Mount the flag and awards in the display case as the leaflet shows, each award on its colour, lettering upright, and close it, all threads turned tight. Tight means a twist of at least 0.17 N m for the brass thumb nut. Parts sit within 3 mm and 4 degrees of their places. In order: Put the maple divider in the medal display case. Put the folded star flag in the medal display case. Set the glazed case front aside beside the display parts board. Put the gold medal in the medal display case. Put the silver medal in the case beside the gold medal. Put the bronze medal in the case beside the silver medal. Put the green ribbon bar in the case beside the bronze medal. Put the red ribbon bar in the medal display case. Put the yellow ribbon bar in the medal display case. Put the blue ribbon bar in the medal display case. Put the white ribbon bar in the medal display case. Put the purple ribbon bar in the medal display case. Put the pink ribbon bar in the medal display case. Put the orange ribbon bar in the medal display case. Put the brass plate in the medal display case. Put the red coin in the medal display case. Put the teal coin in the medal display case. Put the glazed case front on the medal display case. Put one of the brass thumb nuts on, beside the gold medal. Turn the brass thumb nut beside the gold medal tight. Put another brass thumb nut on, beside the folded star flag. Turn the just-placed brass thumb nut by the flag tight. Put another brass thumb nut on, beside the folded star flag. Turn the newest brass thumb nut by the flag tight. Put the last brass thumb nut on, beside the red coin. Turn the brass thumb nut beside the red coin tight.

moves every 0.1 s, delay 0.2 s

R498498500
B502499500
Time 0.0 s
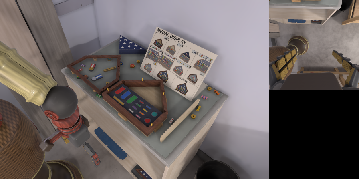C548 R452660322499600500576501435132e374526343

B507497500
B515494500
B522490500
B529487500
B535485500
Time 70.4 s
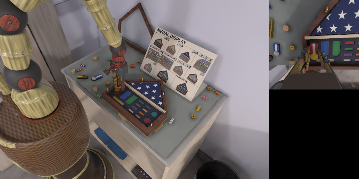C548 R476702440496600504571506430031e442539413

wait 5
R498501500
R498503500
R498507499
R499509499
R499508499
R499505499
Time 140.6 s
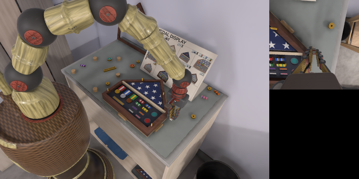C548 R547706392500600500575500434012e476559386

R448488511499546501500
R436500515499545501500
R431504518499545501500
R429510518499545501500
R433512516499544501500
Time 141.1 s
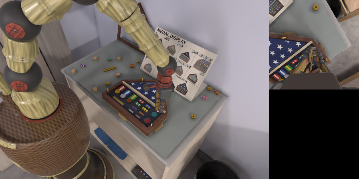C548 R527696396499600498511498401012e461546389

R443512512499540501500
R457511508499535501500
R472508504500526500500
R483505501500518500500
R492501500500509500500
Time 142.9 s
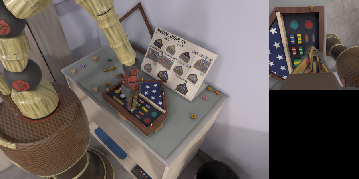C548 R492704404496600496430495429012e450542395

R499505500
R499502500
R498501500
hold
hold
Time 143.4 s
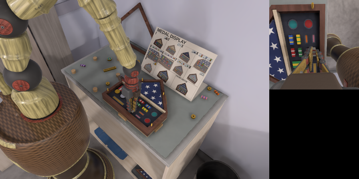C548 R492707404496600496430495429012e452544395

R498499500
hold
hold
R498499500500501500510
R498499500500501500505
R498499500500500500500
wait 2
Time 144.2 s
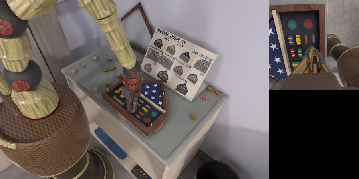C548 R492708404496600496429495429012e452544395

hold
hold
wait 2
R499499500
hold
hold
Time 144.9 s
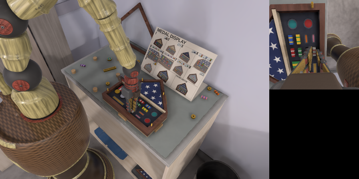C548 R492708404496600496430495429016e452544395

R499494500
R499487501
R493479508500499500500
R482475519500497500500
R470477533501494499504
R460482544501493500500
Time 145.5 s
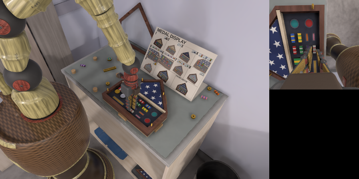C548 R491703406496600496430495428017e449542395

R454488551501493500500
R453493554501493500500
R452496554502493501500
R452498553502493501500
R452500553502493501500
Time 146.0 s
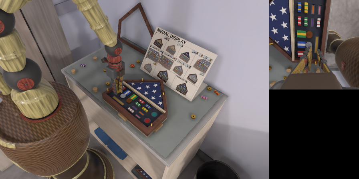C548 R471696429499600496439496421021e434535405

R452502553502493501500
R452503554502494501500
R453503554502494501500
R453504554502493501500
R453505553502493501500
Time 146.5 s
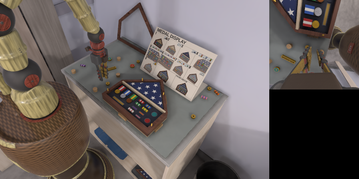C548 R448697457499600497449497414021e422535419

R453507553502494501500
R453508552502494501500
R453509552502493501500
R453511552502493501500
R457512549502493501500
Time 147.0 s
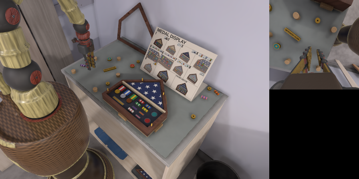C548 R425701484500600498459498409021e411540435

R463514542502493501500
R472513532502494501500
R481513520502496501500
R490509511
hold
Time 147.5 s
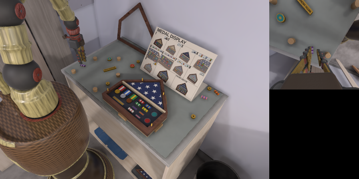C548 R407707506501600499470499405021e401549450

hold
Re500501509
R500499499
hold
hold
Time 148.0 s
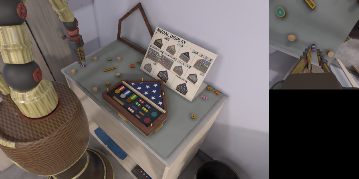C548 R405709508500600500471500404021e400551452

hold
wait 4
R501498497
hold
hold
hold
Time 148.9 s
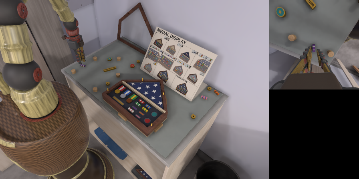C548 R405710508500600500471500404021e400551453

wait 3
R502505499500501500500
R504511499500503500500
R503516499
R502514500
R500511499
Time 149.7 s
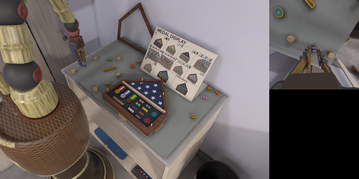C548 R406712507500600500469500405021e400553454

R500506499501500500487
hold
R500499498
hold
hold
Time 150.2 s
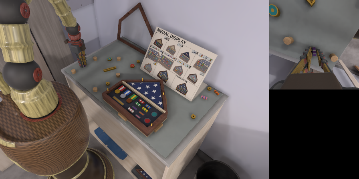C548 R406718508500600500468500405020e401557457

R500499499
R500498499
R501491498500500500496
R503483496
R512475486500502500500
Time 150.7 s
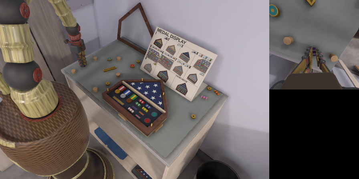C548 R406717508500600500468500405012e401557457

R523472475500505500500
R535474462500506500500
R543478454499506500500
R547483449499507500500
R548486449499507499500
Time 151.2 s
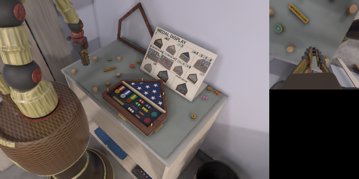C548 R414707499500600501463501407012e405547447

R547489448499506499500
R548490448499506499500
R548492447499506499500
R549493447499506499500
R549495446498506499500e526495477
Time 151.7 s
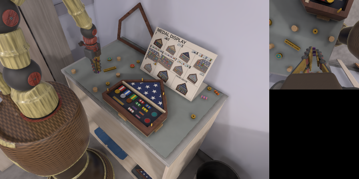C548 R438701473499600501453501412012e417539430

R550495447498506499500e526496477
R549497446498506499500e527498477
R549498446499506498500
R549499446499506498500
R549500447499506499500
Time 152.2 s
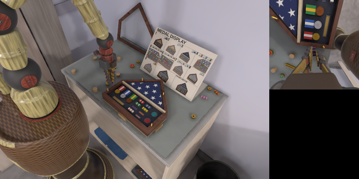C548 R464698444499600501443500418012e430535415

R549502447498506499500
R548504448498507499500
R543506454498506499500
R536508461499506499500
R525509472499504499500
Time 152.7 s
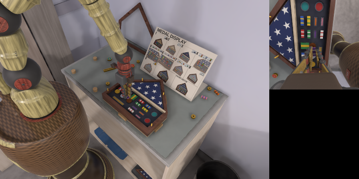C548 R488700418499600501434500425012e443537401

R515509483499503499500
R506506493
hold
R499499500
hold
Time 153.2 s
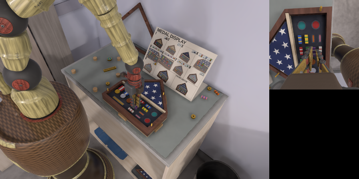C548 R497704408500600500430500429012e452542396

hold
hold
hold
R498498501
hold
hold
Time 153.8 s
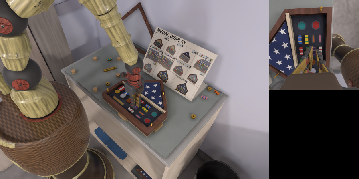C548 R497704408500600500430500429012e452542396

R498499500
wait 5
R499500500
R499502500
R499504500
R498505500
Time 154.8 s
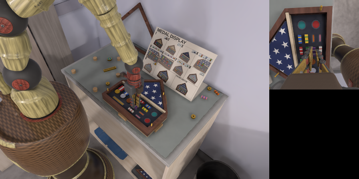C548 R497704408500600500430500429012e452542396

R498505500
R498504500
R499502500
R499501500
hold
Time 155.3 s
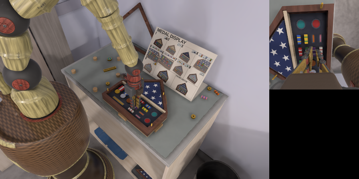C548 R497707408500600500430500429012e454544396

hold
R499499500500500500510
R499499500500500500503
hold
hold
hold
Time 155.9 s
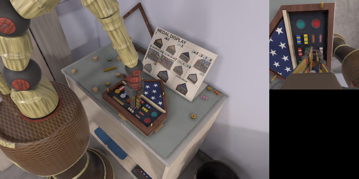C548 R497708408500600500430500429012e454545397

hold
R499497500
R500491501
R503484504
R513482516500497499500
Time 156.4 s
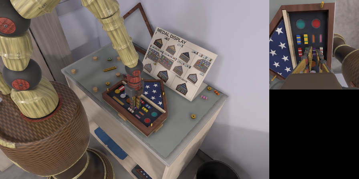C548 R497708408500600500430500429015e454545397

R525484529500494500506
R538486541500493500500
R545487548500493500500
R546487551500493500500
R546487551501492500500
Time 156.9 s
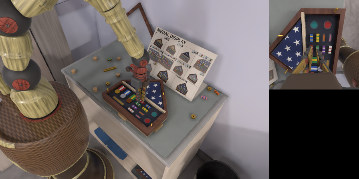C548 R507701418500600500435500424015e455544401

R546487550501492499500
R545488549501493499500
R541490545501494499500
R535492539501494499500
R525493528501495499500
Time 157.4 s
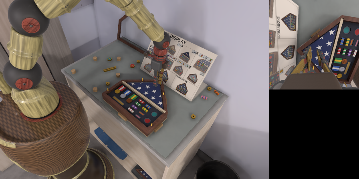C548 R532695444500600499445499417021e464552413

R516494519501496499500
R506496508
hold
hold
R499498500500500500500
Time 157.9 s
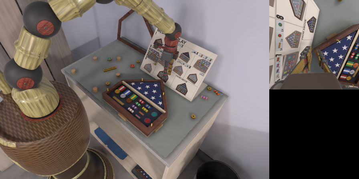C548 R544693457500600500452500412021e470560419

hold
R499499500
B500497500
B499488500
B498476500
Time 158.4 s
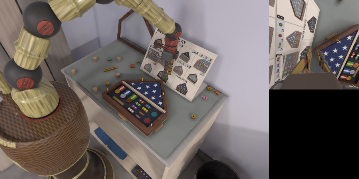C548 R544693457500600500452500412021e470560419

B498463500
B497453500
B496445500
B496441500
B496441500
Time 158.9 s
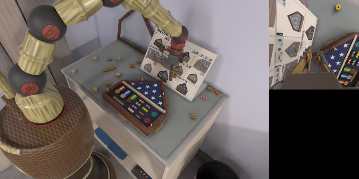C548 R553693448500600500452500412021e480560409

B496444500
B497451500
B498460500
B498472499
B499485499
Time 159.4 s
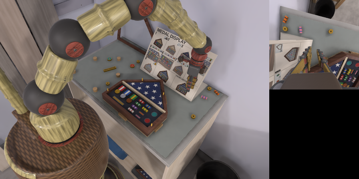C548 R574693427500600500452500412021e500560390

hold
hold
hold
hold
hold
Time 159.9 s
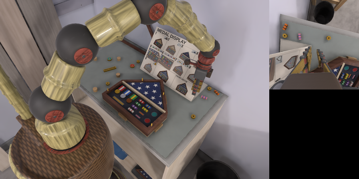C548 R579693423500600500452500413021e505559385

hold
hold
hold
R498498500
hold
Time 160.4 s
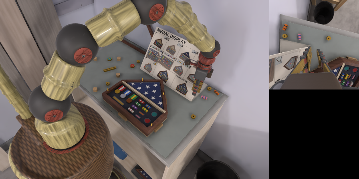C548 R580693422500600500452500413021e505560384

hold
hold
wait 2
R498497500
hold
hold
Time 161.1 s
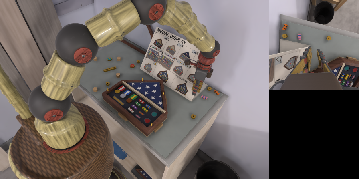C548 R580693422500600500452500413021e505560384

hold
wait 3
R504495501502500500500
R512493502503500500500
R525495498505501499500
R535503496507501499500
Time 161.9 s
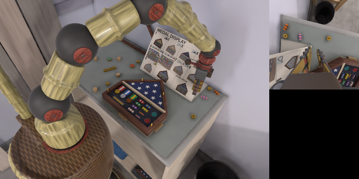C548 R581692423500600502451501413021e505560384

R542515504508501499500
R541525516508500499500
R529531526507500499500
R515530527505500499500
R504524520
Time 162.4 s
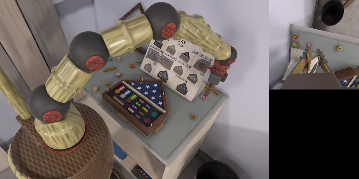C548 R600699426500599513451512414021e516572382

R499517510502501498500
R498508503
R498502500501500499500
hold
hold
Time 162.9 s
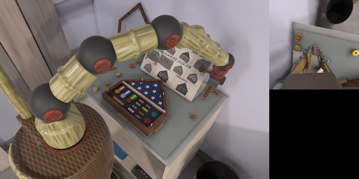C548 R602709433501599517450515415021e520583386

R499498501
hold
hold
hold
hold
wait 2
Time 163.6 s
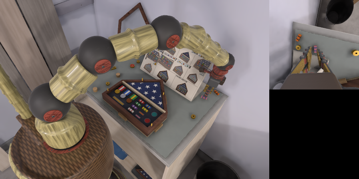C548 R603709433501599517450516415021e521583386

hold
R497504500
R496511499500501499500
R495516499
R497515500
R498511500500500500500
R499507500
hold
